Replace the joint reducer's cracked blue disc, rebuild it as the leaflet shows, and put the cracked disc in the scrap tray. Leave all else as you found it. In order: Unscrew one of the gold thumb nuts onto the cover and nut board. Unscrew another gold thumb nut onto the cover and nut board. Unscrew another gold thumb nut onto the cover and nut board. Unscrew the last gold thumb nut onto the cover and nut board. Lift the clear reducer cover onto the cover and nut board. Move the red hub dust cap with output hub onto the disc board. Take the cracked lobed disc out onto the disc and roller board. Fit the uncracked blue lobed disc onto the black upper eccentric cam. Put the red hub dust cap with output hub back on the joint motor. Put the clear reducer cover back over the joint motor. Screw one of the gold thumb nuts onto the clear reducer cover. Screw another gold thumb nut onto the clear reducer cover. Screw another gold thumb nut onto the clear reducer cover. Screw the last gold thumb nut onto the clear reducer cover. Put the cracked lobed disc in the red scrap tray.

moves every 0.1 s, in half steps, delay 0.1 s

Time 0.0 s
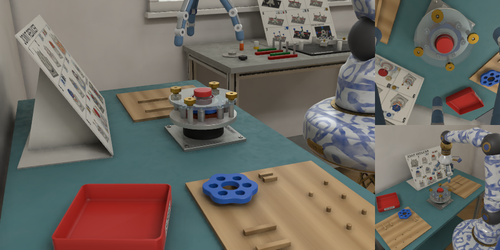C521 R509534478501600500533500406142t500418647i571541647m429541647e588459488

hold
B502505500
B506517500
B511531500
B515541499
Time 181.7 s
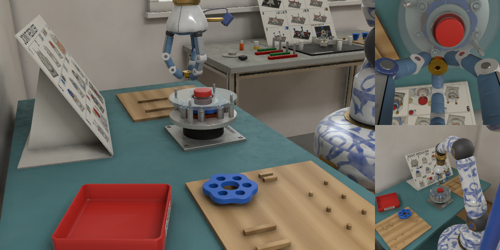C521 R500554477500600500457500410021t500482646i516509646m484510645e574464459

R498506623501532502500t500510495i486492492m512492494
R500514622502532499500t500509496i488493494m510493495
R499524620502532499500
R498530619501532502500t500510495i486492493m512493494
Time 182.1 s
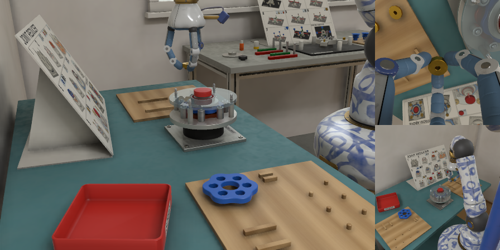C521 R499556503500600499437500423020t500482646i516509646m484509645e567468466

R499536616501532502500t500512495i484491492m513492493
R499538616501532502500t500513494i483490491m515491492
R498540614503532501500e449552555
R498540614503532501500i483490490e452556560
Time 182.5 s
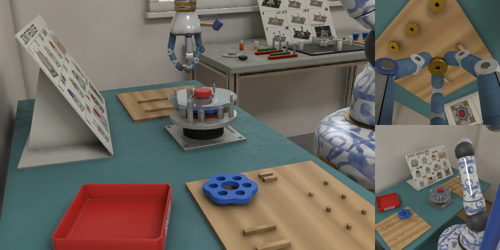C521 R499563529500600499420500440020t500483646i516509646m484509645e556476476

R498540614501532502500e460560569
R498542612501532502500e468564574
R498552600501532502500e473568571
R499558578501528502500
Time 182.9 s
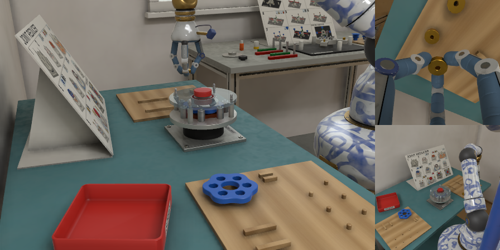C521 R499572553501600500408500461020t500483646i516509646m484509645e547490491

R499556548501520502500
R498548520501512502500
R498534504503506501500
R498522501t500511495i485492493m512492494
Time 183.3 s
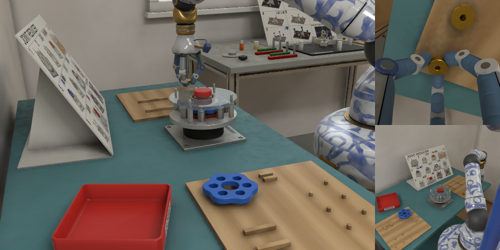C521 R499584565501600499403500476020t500483646i516509646m484509645e544500501

R499512498501500502500t500509496i488493494m509493495
Ri487493494m510493495
Rt500511495i486492493m513492494
Rt500512494i484491492m515491492
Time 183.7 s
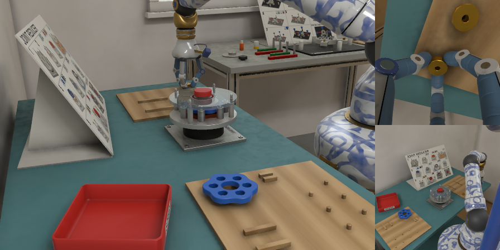C521 R498586565500600500403500477020t500483646i516509646m484509646e543501501

Rt500510496i487493494m512493494
Rt500503499i496497498m504497498
Rt500499500i501500500m499500500
Rt500498500i501501500m499501500
